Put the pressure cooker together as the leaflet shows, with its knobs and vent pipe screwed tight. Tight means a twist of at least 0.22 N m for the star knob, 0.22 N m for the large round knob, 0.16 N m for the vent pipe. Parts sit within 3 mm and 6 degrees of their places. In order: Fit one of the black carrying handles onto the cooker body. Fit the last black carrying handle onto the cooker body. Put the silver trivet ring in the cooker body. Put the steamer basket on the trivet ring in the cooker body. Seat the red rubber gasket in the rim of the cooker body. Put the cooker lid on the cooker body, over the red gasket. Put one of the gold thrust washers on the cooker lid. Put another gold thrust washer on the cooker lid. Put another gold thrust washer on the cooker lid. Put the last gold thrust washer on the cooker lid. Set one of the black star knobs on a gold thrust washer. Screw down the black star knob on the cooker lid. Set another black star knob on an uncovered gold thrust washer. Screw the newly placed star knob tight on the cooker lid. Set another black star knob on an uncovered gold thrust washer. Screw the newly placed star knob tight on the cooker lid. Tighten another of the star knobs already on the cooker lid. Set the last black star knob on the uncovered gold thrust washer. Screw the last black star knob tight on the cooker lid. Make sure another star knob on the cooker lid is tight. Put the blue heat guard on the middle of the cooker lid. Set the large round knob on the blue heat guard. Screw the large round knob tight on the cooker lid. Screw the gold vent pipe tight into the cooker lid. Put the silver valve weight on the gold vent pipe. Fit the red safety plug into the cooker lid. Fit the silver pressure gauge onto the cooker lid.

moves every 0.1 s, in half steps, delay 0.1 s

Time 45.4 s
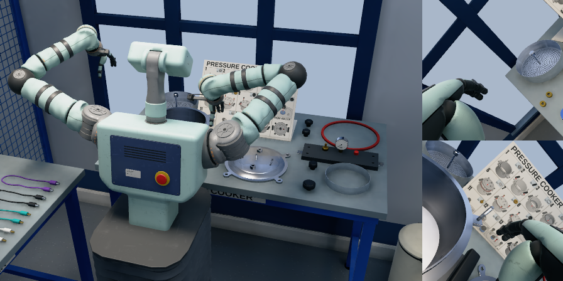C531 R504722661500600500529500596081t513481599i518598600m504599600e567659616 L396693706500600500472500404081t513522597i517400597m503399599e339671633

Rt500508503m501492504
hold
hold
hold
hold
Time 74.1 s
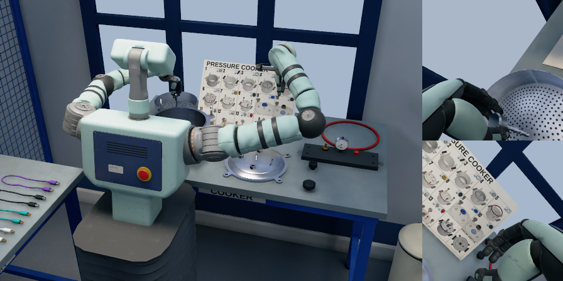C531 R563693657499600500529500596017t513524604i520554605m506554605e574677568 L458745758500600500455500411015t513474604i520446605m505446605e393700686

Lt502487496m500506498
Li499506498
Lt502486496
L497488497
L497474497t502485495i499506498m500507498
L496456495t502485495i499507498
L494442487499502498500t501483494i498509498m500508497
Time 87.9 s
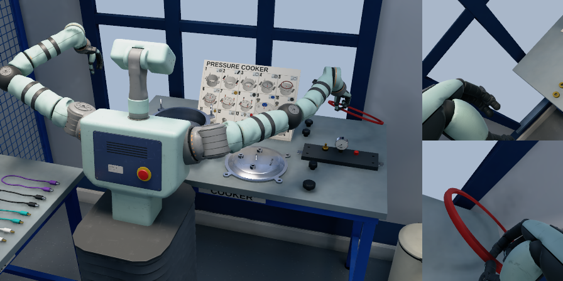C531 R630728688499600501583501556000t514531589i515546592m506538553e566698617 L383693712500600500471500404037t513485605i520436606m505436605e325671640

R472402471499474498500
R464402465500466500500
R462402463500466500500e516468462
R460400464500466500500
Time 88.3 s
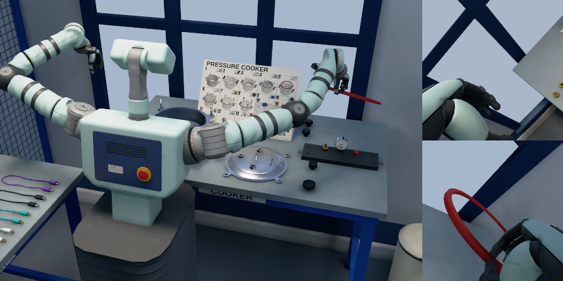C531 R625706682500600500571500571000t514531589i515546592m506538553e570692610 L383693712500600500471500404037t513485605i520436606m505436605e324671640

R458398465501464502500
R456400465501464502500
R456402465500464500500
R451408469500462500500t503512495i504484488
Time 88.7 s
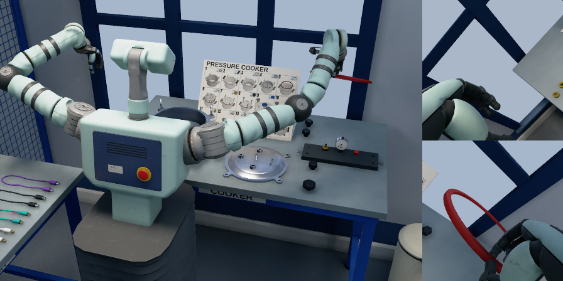C531 R616685675500600501550499587000t514531589i515546592m506538553e571683605 L383693712500600500471500404037t513485605i520436606m505436605e325671640

R444420473501462502500
R428432476499462502500
R413442480498462501500
R400456486500462500500
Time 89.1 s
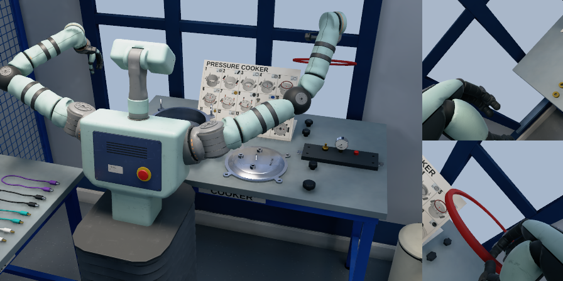C531 R602669670500600500523500597000t514531589i515546592m506538553e570676604 L383693712500600500471500404037t513485605i520436606m505436605e325671640

R391472491501464502500
R388484494499464502500
R388492496499464502500
R389498498499464504500
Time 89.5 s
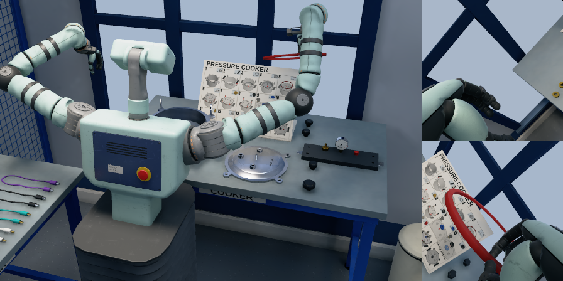C531 R579663668502600500496500600000t514531589i515546592m506538553e571676601 L383693712500600500471500404037t513485605i520436606m505436605e325671640

R387502498499464504500
R385504499499464504500
R386508497499464504500e495510525
R386512497499464502500e493516531
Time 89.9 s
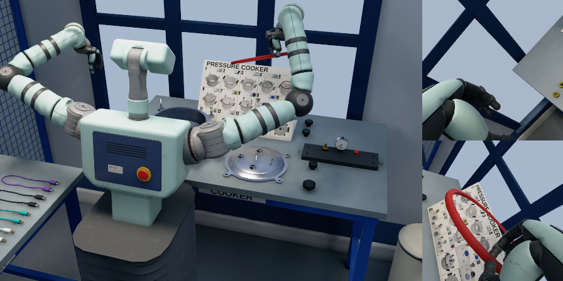C531 R554664668501600500469500595000t514531589i515546592m506538553e571676601 L383693712500600500471500404037t513485605i520436606m505436605e325671640

R389514498501464502500e489516534
R389516498499464504500e485516542
R388518496499462504500t503512496i504484487e481520549
R389520493499462502500
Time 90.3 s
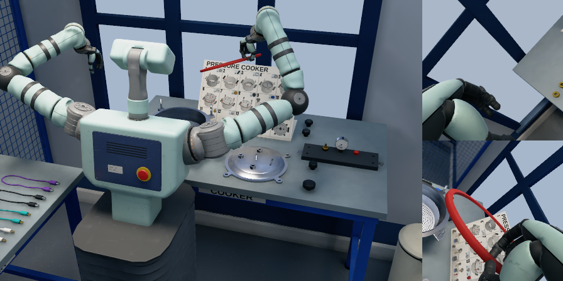C531 R530668668501600500445500584000t514531589i515546592m506538553e569679608 L383693712500600500471500404037t513485605i520436606m505436605e325671640

R390522489499464502500
R390522487501466502500 L499496496
R391524485501466502500e463522559
R394526482499466504500e460528560
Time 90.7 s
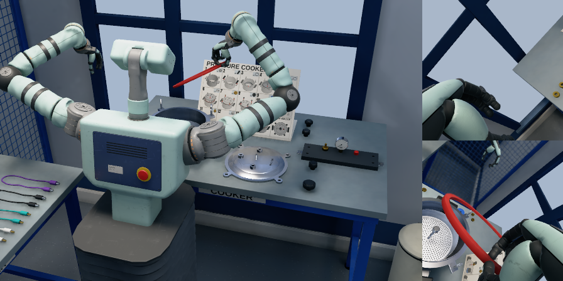C531 R506673666501600501425501566000t514530590i516546592m506538553e563681618 L383693712500600500472500404037t513485605i520436606m505436605e325671640

R396526481499468504500e456526557
R413522482499472502500e459522550
R440514487499480502500
R468508491499488502500
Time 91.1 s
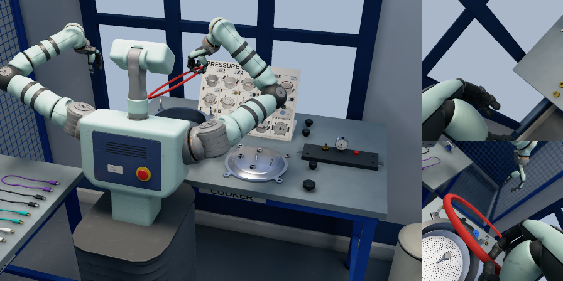C531 R486678663501600500412501548000t515530590i516546592m506538553e554685630 L382693712500600500471500404037t513485605i520436606m505436605e325671640

R489502493
hold
hold
hold
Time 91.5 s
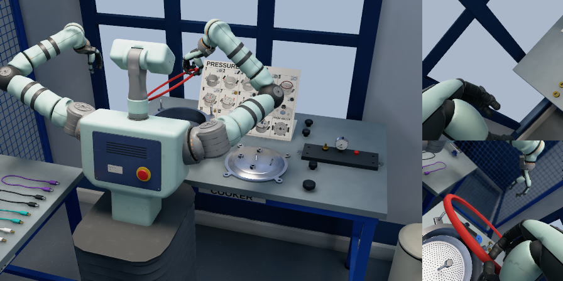C531 R483679662500600500411500545000t515530590i516546592m506538553e552686633 L383693712500600500471500404037t513485605i520436606m505436605e325671640

hold
hold
R503498497
R503498497
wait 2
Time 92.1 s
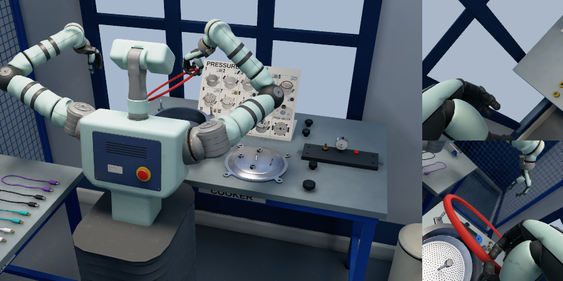C531 R484680663500600500411500545000t515530590i516546592m506538553e552686633 L382693712500600500471500404037t513485605i520436606m505436605e325671640

R503514497
R503532497
R505546496
R507556494e507558496
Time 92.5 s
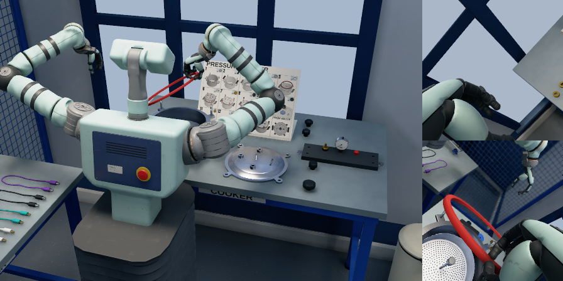C531 R484683663500600500411500545000t515530590i516546592m506538553e553690632 L382693712500600500471500404037t513485605i520436606m505436605e325671640

R508558493
R507552496
R505544496
R505536494
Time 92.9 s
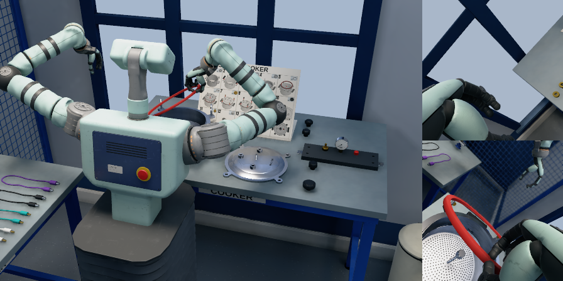C531 R485698662500600500411500545000t515530590i516546592m506538553e555701630 L383693712500600500471500404037t513485605i520436606m505436605e325671640

R510538493
R518542490e509548481
R522546489e508554477
R522550489
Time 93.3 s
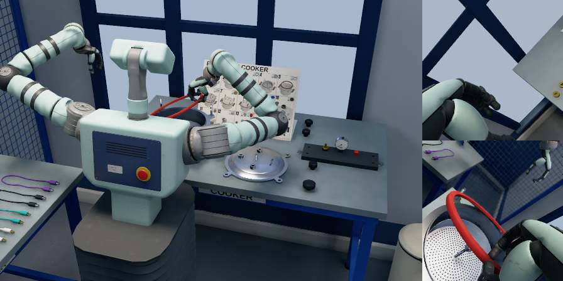C531 R488707661500600500411500545000t515529591i516545592m506538553e557710627 L382693712500600500471500404037t513485605i520436606m505436605e325671640

R519550488
R518550490
R514542492
R510532493t503515493e497538482
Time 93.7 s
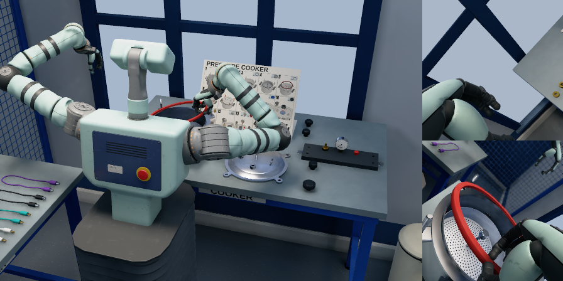C531 R492719659499600500411500545000t515529592i516545591m506538553e559721620 L383693712500600500471500404037t513485605i520436606m505436605e325671640

R505518496
R501504498
hold
hold
R503508495
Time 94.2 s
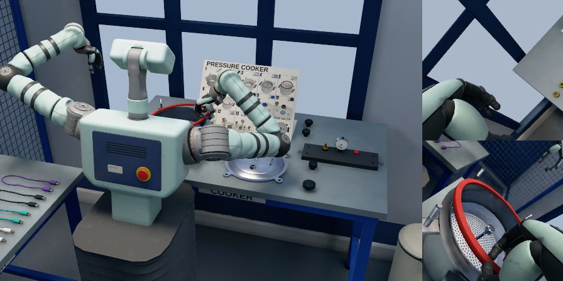C531 R493723659500600500411500545000t515528592i516545591m506538553e559726618 L383693712500600500471500404037t513485605i520436606m505436605e325671640

R503520491t502516491
R503524491
R504524493
R503520495
